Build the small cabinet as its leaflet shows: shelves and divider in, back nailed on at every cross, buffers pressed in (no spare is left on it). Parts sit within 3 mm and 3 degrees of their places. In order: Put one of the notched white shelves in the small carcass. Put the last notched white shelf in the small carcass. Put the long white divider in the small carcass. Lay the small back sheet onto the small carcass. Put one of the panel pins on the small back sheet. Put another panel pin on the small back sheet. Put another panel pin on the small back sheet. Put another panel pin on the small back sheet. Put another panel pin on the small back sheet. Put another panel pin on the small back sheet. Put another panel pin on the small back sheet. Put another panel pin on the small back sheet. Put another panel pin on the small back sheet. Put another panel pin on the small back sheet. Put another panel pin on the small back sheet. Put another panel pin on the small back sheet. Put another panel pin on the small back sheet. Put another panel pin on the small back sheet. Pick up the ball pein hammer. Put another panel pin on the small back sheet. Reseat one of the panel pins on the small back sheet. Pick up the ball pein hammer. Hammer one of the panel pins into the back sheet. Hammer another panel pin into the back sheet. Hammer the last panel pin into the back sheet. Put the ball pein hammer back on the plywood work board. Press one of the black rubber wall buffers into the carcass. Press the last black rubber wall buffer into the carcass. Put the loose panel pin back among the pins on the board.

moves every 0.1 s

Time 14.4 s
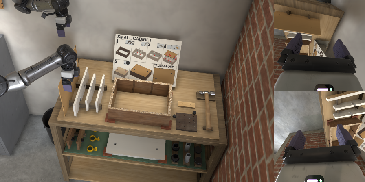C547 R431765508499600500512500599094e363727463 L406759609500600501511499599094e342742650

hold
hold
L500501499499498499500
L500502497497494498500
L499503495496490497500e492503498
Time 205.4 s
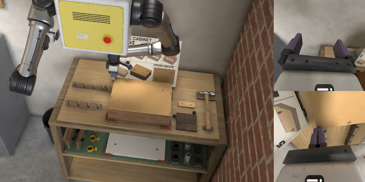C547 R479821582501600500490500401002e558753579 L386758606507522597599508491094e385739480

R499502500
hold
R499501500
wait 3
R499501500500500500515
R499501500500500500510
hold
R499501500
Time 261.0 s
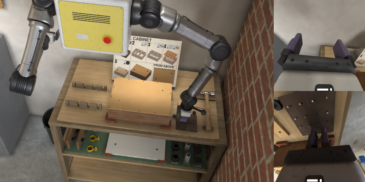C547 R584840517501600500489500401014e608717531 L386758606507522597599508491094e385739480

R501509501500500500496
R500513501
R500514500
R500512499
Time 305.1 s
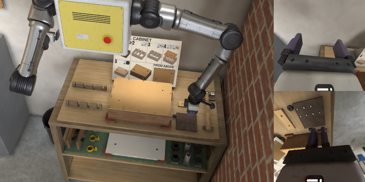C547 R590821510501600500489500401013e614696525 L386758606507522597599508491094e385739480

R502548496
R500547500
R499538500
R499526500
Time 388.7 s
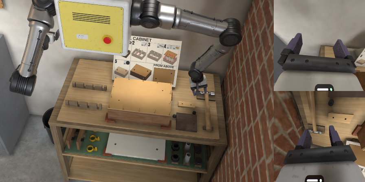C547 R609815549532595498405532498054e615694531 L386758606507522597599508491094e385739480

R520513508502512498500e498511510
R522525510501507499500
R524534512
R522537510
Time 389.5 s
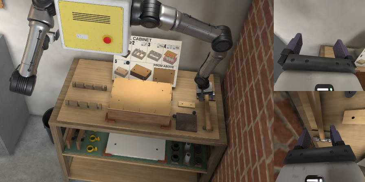C547 R623834555534594495407534510059e611710540 L386758606507522597599508491094e385739480

hold
hold
hold
R501504500500500499494
R503508500500500498487
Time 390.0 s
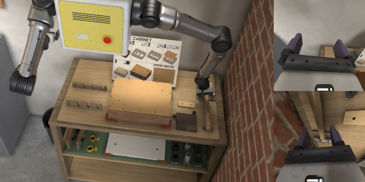C547 R623835554535594495407535510059e611711540 L386758606507522597599508491094e385739480

R504513500500500497500
R504516500500500497485
R505517499
R506517499500500498497
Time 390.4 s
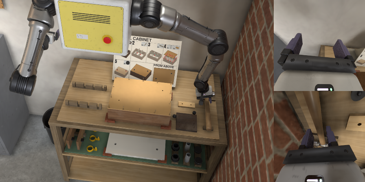C547 R625841554538593495408538510036e608717541 L386758606507522597599508491094e385739480

R507517499
R506517499
R505513500
R504509500
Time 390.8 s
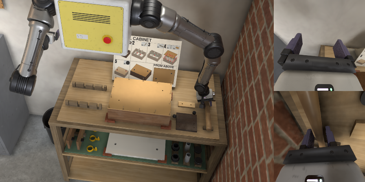C547 R628847554539592495408539510036e604724543 L386758606507522597599508491094e385739480

hold
hold
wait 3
R500500500500500500464
hold
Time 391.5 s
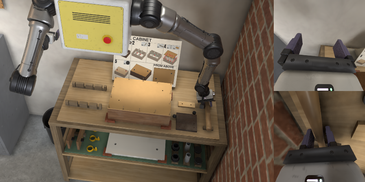C547 R628848554539592495408539510036e604725543 L386758606507522597599508491094e385739480

hold
hold
hold
hold
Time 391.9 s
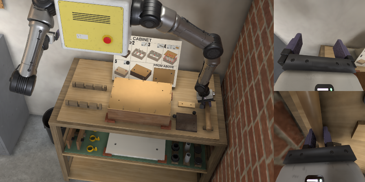C547 R628848554539592495409539510025e604725543 L386758606507522597599508491094e385739480

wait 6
R500496500
R500491500
R501486500
R501482499e509482499
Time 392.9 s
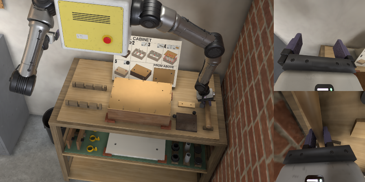C547 R628845554539592495408539510025e605722543 L386758606507522597599508491094e385739480

R500480499
R498480499
R496481498
R496482498
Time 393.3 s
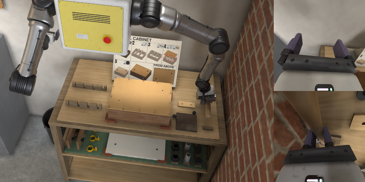C547 R627837553539592495409539510025e609714541 L386758606507522597599508491094e385739480

R497485499
R498489500
R499494500500500500500
hold
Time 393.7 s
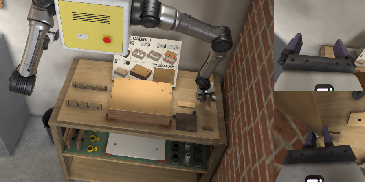C547 R626833553539592495408539510024e611710539 L386758606507522597599508491094e385739480

hold
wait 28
R501501500
R502504500
R502506501
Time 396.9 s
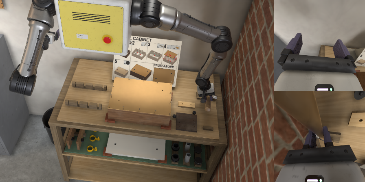C547 R626834553539592495409539510024e611711539 L386758606507522597599508491094e385739480

R501506501
R500506501
R500506501
R500506501
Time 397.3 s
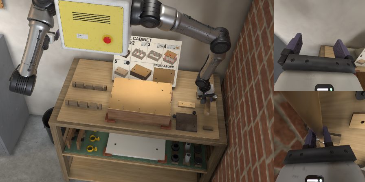C547 R627836553539592495409540511024e610713540 L386758606507522597599508491094e385739480

R501506501
R501506502
R500506501
R500506501
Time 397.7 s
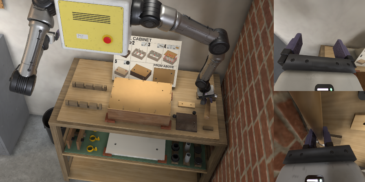C547 R628838553540592495409540511024e609715541 L386758606507522597599508491094e385739480

R500507501
R500507502
R499508501
R498508500
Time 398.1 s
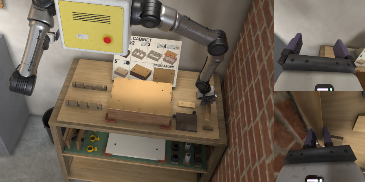C547 R629841554541591496410541512024e608718541 L386758606507522597599508491094e385739480

R498509500
R497509501
R498497502501500500500
R500493500501501498500
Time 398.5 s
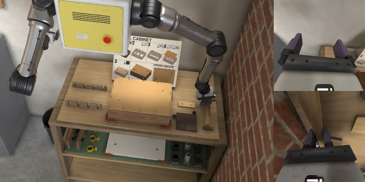C547 R628841554541591496410541512024e607719542 L386758606507522597599508491094e385739480

hold
hold
hold
hold
hold
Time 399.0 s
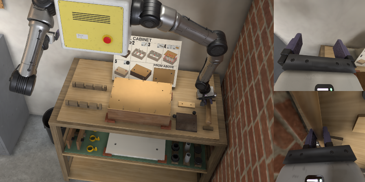C547 R629841554541591496410542512023e607718541 L386758606507522597599508491094e385739480

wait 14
R500500500500500500508
R500501500
R500502500
R500504500500500501500
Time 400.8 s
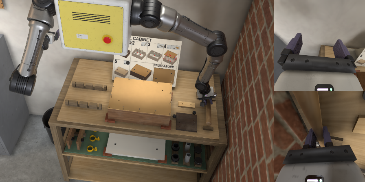C547 R629842553542591496410542512024e607719541 L386758606507522597599508491094e385739480

R499505501500500502500
R499505501
R499505501499499502500
R499505501499499502508
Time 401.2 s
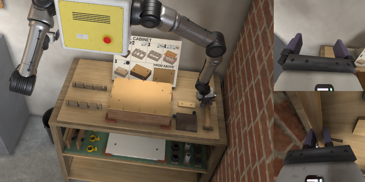C547 R628844553540592496409540511025e606721542 L386758606507522597599508491094e385739480

R499505501499499502500
R500505501
R500505500500500501508
R499505500
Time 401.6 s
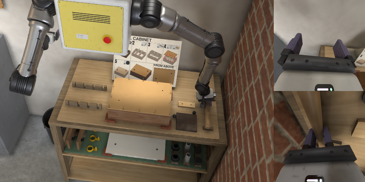C547 R628846554539592495409539511025e605723543 L386758606507522597599508491094e385739480

R500505500
R500504501
R499503501499499500500
hold
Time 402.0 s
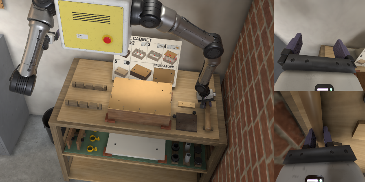C547 R628847554539592495409539511025e604724543 L386758606507522597599508491094e385739480

hold
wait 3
R499499500500500500500
hold
hold
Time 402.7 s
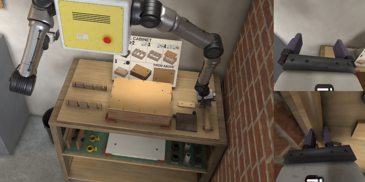C547 R628847554539592495409539511025e604724543 L386758606507522597599508491094e385739480

R501500500
R501500500500500500515
R501500500500500500511
hold
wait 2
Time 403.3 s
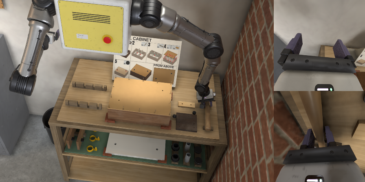C547 R628847554539592495409539511034e604724543 L386758606507522597599508491094e385739480

hold
hold
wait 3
R500501503500500501500
R500502507500500503500
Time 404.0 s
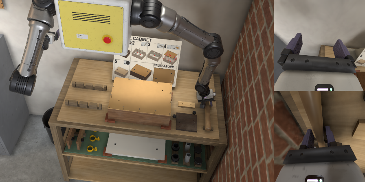C547 R628848554539592495409539511036e604724543 L386758606507522597599508491094e385739480

R501502512500500504500
R502501514500500505500
R502500512500500504500
R501499509501500503500
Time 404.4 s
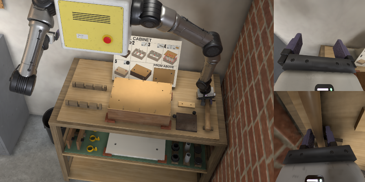C547 R629848559533594495406533511036e603725547 L386758606507522597599508491094e385739480

R500500504
hold
hold
R500500500
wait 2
R500500500500500500464
hold
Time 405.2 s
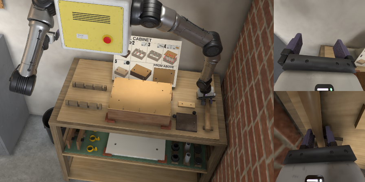C547 R629848560532595496406532511036e603725547 L386758606507522597599508491094e385739480

hold
hold
hold
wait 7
R500498500
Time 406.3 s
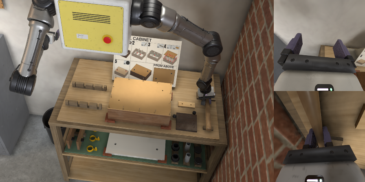C547 R629848560532595496406532511024e603725547 L386758606507522597599508491094e385739480

R500496500
R500492500
R502488501
R502487500
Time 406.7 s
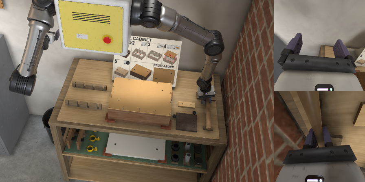C547 R629846560532595496406532511024e605722547 L386758606507522597599508491094e385739480

R501488500500500500500
R500490500
R500493501
hold
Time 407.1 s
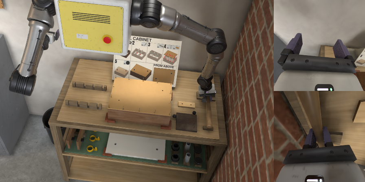C547 R629842560531595495406532511024e607718545 L386758606507522597599508491094e385739480

R501498500
hold
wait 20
Re500501494
Re500503488
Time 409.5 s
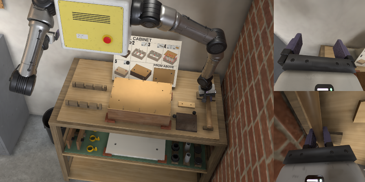C547 R629842560531595495406532511024e607718545 L386758606507522597599508491094e385738480

Re500504485
Re500504485
Re500504485
Re499505485
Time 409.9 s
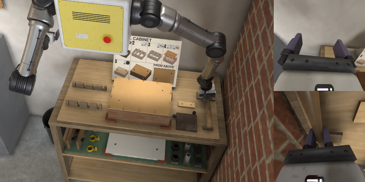C547 R629842560531595495406532511024e606720539 L386758606507522597599508491094e385738480

Re499505484
Re498505485
R500499501e497506485
Re497506485
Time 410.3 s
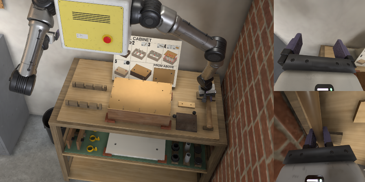C547 R629842560531595495406532511024e605722533 L386758606507522597599508491094e385738480

Re496507484
R501498500501500499500e496507484
Re495507484
Re494509484
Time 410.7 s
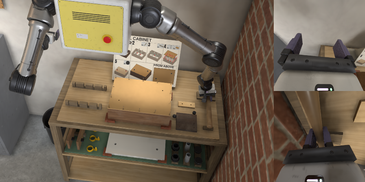C547 R629842560532595496406532511024e603725527 L386758606507522597599508491094e385738480

Re493510484
Re492511484
Re491512484
Re489513484
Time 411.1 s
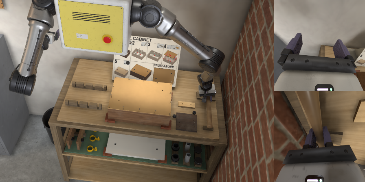C547 R629842560532595496406532511024e600729520 L386758606507522597599508491094e385738480

Re487514484
Re486515484
Re485516484
Re483517486
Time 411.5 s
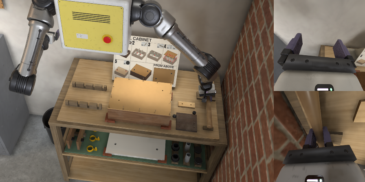C547 R629842560532595495406532511024e594735514 L386758606507522597599508491094e385738480

R500499501e481518487
Re479519488
Re478520490
Re477520492
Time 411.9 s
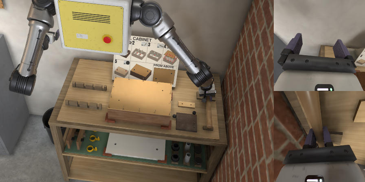C547 R629842560532595496406532511024e586742509 L386758606507522597599508491094e385738480

Re475521494
Re474521496
R499495500e480515495
R498487499
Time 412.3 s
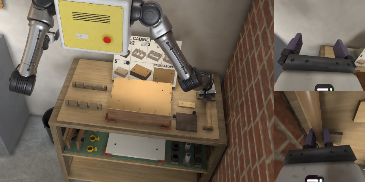C547 R629842560532595496406532511024e576750507 L386758606507522597599508491094e385738480

R497478498
R496470497
R494466497
R493465497
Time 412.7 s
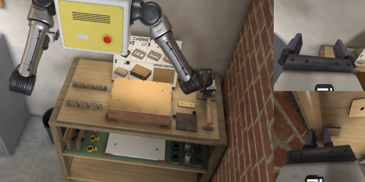C547 R627831559532595496406532511024e577745499 L386758606507522597599508491094e385738480

R491470495501500503500
R487478490501500507500
R483486486501500511500
R481489483502500514500
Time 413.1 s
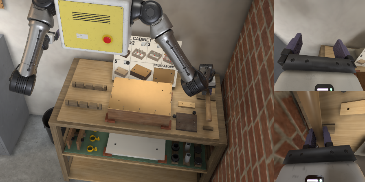C547 R622822556526596496404526511024e578739491 L386758606507522597599508491094e385738480

R481490483502500515500e499488483
R482490483502500514500
R481490483502500514500
R480489483502500514500
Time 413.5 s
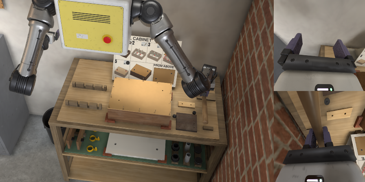C547 R614818549506600499401506511024e577734484 L386758606507522597599508491094e385738480

R480489483502500514500
R481489483502500514500
R481489483501500514500
R482489483501500514500
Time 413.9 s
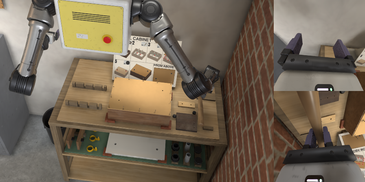C547 R605813541484599502402484511024e576729478 L386758606507522597599508491094e385738480

R482489483502500514500
R482489483502500515500
R481489483502500515500
R481488483501500514500e490498490
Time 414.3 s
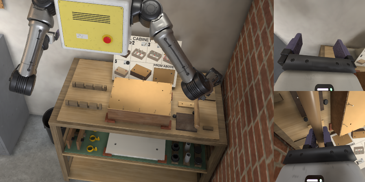C547 R597809534464593504407464510024e574726473 L386758606507522597599508491094e385738480

R481488483502500514500e484504489
R481488483502500514500e480508491
R481488483502501514500e479510492
R481488483501500514500e482507493
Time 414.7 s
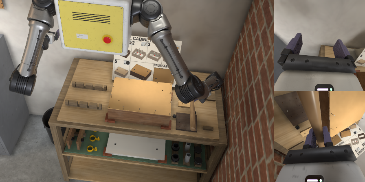C547 R589804527447584506416446510024e566728469 L386758606507522597599508491094e385739480

R481488483501500514500
R481487483502500514500
R482487483502500514500
R482488483502500514500
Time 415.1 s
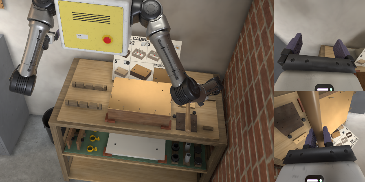C547 R581799521431572508428431508024e562727466 L386758606507522597599508491094e385739480

R482488483501500515500
R482487483501500515500
R482487483502500514500
R482487483502500514500
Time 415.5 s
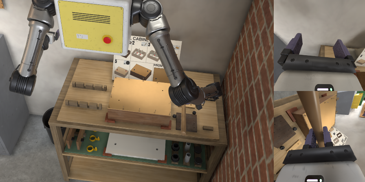C547 R574795514418556509444417506024e560725463 L386758606507522597599508491094e385739480

R482487482502500514500e499490494
R483486483501500514500
R484486483501500514500
R483487483502500515500
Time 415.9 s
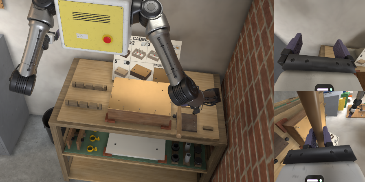C547 R566789507409539510461408505024e558722461 L386758606507522597599508491094e385738480

R481491481502500512500
R481498477501500507500
R482503478
R486504482500500501500
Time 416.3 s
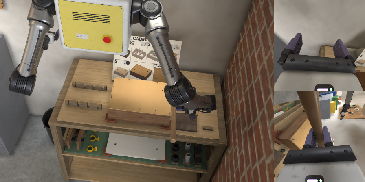C547 R559788499405528511472404503024e553720458 L386758606507522597599508491094e385738480

R492502490
R497501495
hold
hold
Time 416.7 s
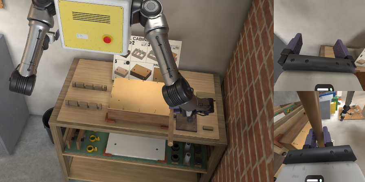C547 R556789496405528511472404503024e552720457 L386758606507522597599508491094e385738480

hold
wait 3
R500504500
R500510500
R500516500
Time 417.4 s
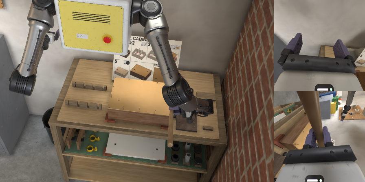C547 R556792496405528511473404503024e552721457 L386758606507522597599508491094e385738480

R501519500
R501521500
R500521500
R500517500
